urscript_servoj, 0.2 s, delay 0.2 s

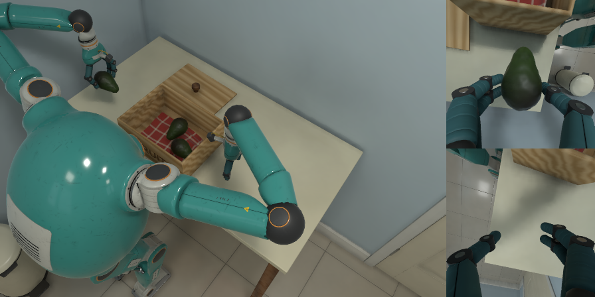R joints 99 106 -60 141 112 -88 40, 312 -295 192, 1 0 -100, 94 33 1, 65, tips 0 -42 145, 12 41 146, -12 41 146. L joints 104 110 -72 137 -66 80 -125, 327 299 185, 1 -12 -99, -100 -8 0, 58, tips 0 40 145, 12 -35 147, -12 -35 146. Torso joints 425. Base. Camera -207 -582 1135, 48 30 -82, 60 -80 6
servoj([1.7217, 1.8583, -1.0484, 2.4543, 1.9622, -1.5318, 0.7054]) # right
rq_move(123) # right
set_thumb([0.000, -0.042, 0.145]) # right
set_index([0.012, 0.041, 0.146]) # right
set_middle([-0.012, 0.041, 0.146]) # right
servoj([1.8228, 1.9281, -1.2516, 2.3944, -1.1578, 1.3956, -2.1774]) # left
rq_move(138) # left
set_thumb([0.000, 0.040, 0.145]) # left
set_index([0.012, -0.035, 0.147]) # left
set_middle([-0.012, -0.035, 0.146]) # left
set_torso([0.425])
set_base([0.000, 0.000, 0.0000])

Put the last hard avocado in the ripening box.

servoj([1.7191, 1.8584, -1.0505, 2.4542, 1.9603, -1.5292, 0.7039]) # right
rq_move(122) # right
servoj([1.8999, 1.6704, -1.1961, 2.3924, -1.1486, 1.4499, -2.0137]) # left
rq_move(168) # left
set_thumb([0.000, 0.024, 0.143]) # left
set_index([0.012, -0.022, 0.145]) # left
set_middle([-0.012, -0.022, 0.144]) # left
